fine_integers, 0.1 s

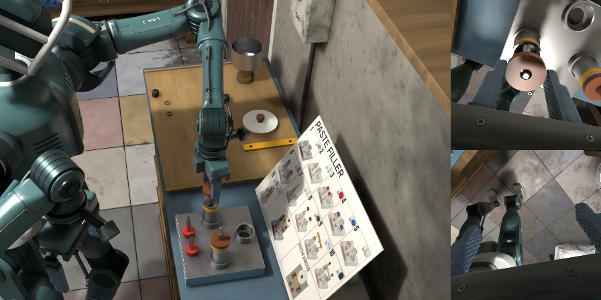R 310 -279 389, 0 0 -100, 0 -100 0, 110. L 421 127 177, -1 1 -100, 62 -78 -1, 44. Base. Camera 695 -754 1227, -19 68 -71, 95 30 3
30978,-27948,38896,-31412,1,0,11000,42059,12716,17698,-29587,-10321,47,4395,0,0,0

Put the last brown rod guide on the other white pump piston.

30976,-27946,38897,-31412,0,-1,11000,42058,12717,17098,-29591,-10321,42,3416,-4,-3,0
